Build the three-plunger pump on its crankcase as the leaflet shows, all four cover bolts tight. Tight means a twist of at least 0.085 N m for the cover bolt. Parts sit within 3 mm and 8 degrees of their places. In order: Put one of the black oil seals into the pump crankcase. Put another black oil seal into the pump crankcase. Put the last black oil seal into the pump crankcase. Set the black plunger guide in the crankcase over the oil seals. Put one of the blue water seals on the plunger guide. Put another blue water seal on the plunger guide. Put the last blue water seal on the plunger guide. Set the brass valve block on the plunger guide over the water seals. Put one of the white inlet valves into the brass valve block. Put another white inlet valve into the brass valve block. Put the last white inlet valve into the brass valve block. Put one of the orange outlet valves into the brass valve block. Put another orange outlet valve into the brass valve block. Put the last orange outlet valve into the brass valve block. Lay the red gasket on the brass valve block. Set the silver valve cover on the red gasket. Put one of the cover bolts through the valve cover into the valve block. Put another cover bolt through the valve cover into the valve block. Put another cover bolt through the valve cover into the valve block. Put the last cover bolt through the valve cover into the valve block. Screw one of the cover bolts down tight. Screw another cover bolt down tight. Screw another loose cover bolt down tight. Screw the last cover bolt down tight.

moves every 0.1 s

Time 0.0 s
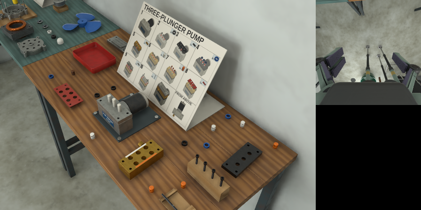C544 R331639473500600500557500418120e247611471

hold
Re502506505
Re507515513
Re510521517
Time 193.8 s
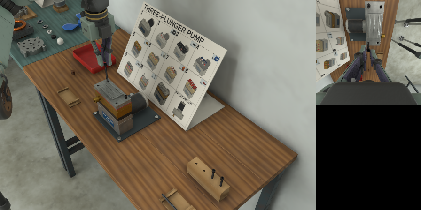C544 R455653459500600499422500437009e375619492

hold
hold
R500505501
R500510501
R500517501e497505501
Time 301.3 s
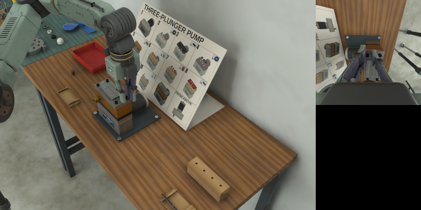C544 R474670433501600501422501437014e404617489

R500500505
R497500508
hold
hold
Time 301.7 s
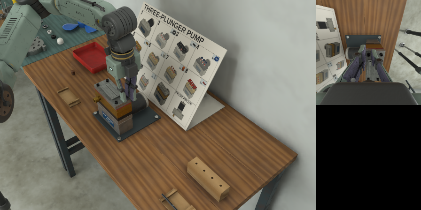C544 R474670435500600500422500437014e403618489

hold
R505500496
R509500493
R507500498
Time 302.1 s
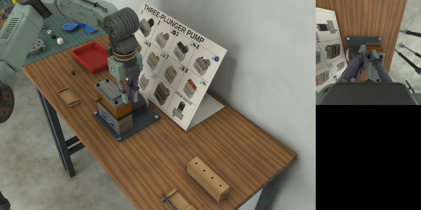C544 R476670433500600500422500437014e405618489

R501500507
R494500513e487499503
R491499513e484500504
R486500512
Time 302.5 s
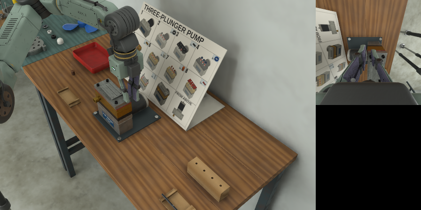C544 R476670435502600498422500438014e402619490

R482500508
R486500503
R500500490
R508500484
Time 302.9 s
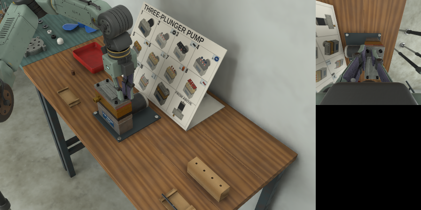C544 R472670436501600500423501437014e400618490

R510500484
R510501489
R508501498e505498498
R504500506
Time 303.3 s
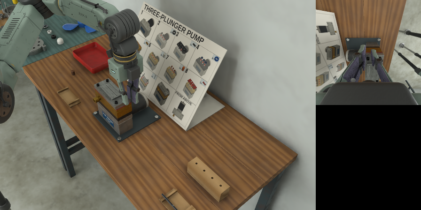C544 R476670432500600500422500437014e406617488

R499500511
R495500514
R491500514
R486500512
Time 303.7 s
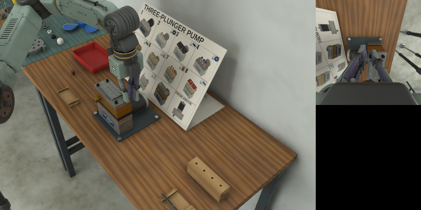C544 R476670435502600498422500438014e402619490

R482500508
R491501501
R504500488e510493495
R509500484e516491493
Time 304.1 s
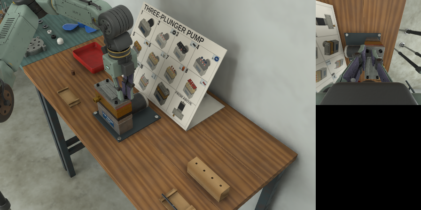C544 R472670436501600499422500437014e400618490

R510500485
R510501491
R508500499
R504500507
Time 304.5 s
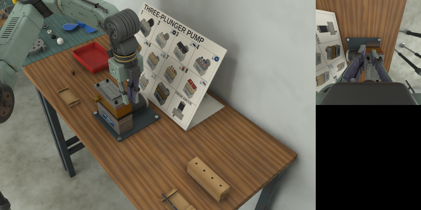C544 R476670433500600500422500437014e406617488

R499500511
R495500513
R491500514
R486500512
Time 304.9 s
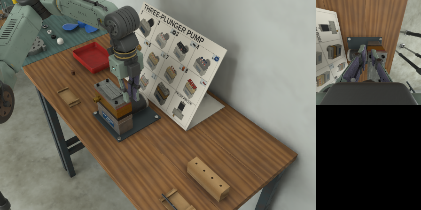C544 R476670435502600498422500438014e402619490

R482500508e487495501
R487500503
R501501490
R509501484
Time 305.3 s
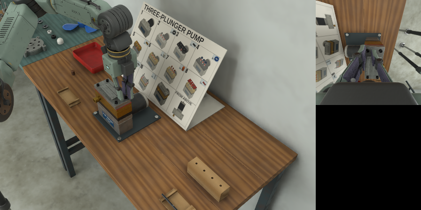C544 R472670436501600500422501437014e400618490

R510500486
R506501494
R500500505
R498500508
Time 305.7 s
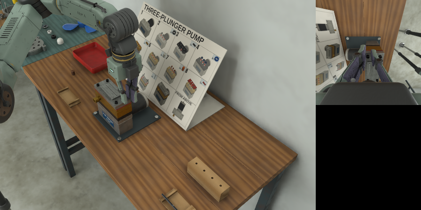C544 R475670434500600500422500437014e404618489

hold
hold
hold
hold
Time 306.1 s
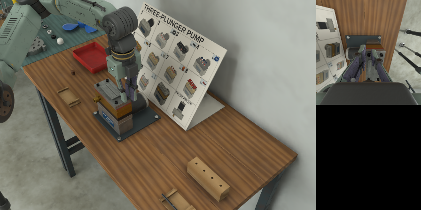C544 R475670435500600500422500437014e403618489

R500500501500484500503e500501500
R500500502500471500486e500503501
R500500502500479500500
hold
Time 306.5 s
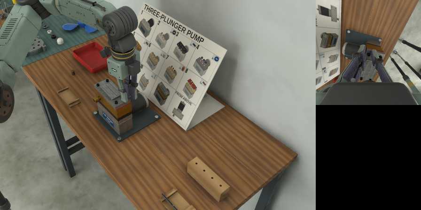C544 R475670435500600500442500419013e403619490

hold
hold
hold
hold
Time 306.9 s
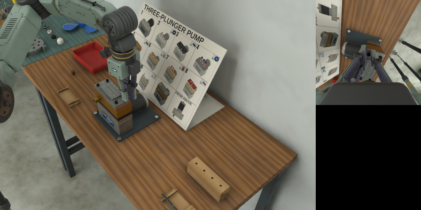C544 R474670435500600500442500419010e403619490

hold
hold
hold
hold
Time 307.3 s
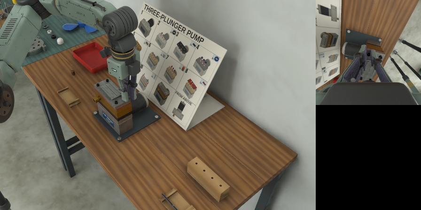C544 R474670435500600500441500419010e403619490

hold
hold
hold
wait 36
R500500500500499500500
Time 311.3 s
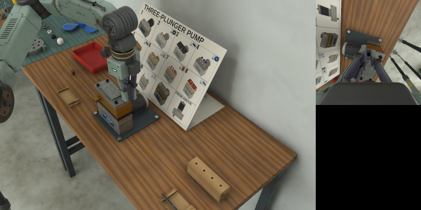C544 R474670435500600500440500420009e403619490

R500500500500505500500
R500500499500512500500
R500500500500514500500
R500500500500513500500
